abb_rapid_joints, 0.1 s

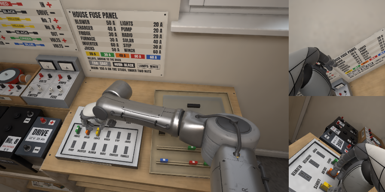R joints 60 32 -72 92 80 -45 -21, 617 41 92, 0 6 -100, 10 99 6, 23, tips 15 31 134, 26 70 135, 7 70 135, -11 43 71. L joints 98 41 -48 93 69 -106 66, 689 70 619, 0 0 -100, -100 0 0, 104, tips 9 10 133, 25 -112 135, 7 -113 135, -11 -113 131. Torso joints 833. Base. Camera 257 -187 711, 65 4 -76, 2 -100 -3
T_ROB_R: MoveAbsJ [59.8,31.7,-71.7,91.8,80.0,-44.9,-20.5], vmax, fine, tool0;
T_ROB_R: g_MoveTo 22.9;
T_ROB_R: Set_thumb [15.3,31.1,134.2];
T_ROB_R: Set_index [26.0,70.0,135.2];
T_ROB_R: Set_middle [6.7,70.4,135.5];
T_ROB_R: Set_ring [-10.6,43.3,71.1];
T_ROB_L: MoveAbsJ [97.9,41.2,-48.3,93.3,69.3,-105.5,65.5], vmax, fine, tool0;
T_ROB_L: g_MoveTo 103.7;
T_ROB_L: Set_thumb [8.8,9.9,133.1];
T_ROB_L: Set_index [24.9,-112.5,134.8];
T_ROB_L: Set_middle [6.5,-112.6,135.3];
T_ROB_L: Set_ring [-11.3,-113.2,131.3];
Set_torso [833.5];
Set_base [0.0,0.0,0.0];

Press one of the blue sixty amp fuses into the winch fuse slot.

T_ROB_R: MoveAbsJ [59.4,35.2,-73.5,97.7,71.8,-44.7,-8.3], vmax, fine, tool0;
T_ROB_R: g_MoveTo 27.3;
T_ROB_R: Set_thumb [15.4,28.6,134.2];
T_ROB_R: Set_index [26.0,72.0,135.2];
T_ROB_R: Set_middle [6.7,72.9,135.5];
T_ROB_R: Set_ring [-10.6,43.3,71.2];
T_ROB_L: MoveAbsJ [98.0,41.2,-48.3,93.3,69.3,-105.6,65.6], vmax, fine, tool0;
Set_base [0.0,0.2,0.0];
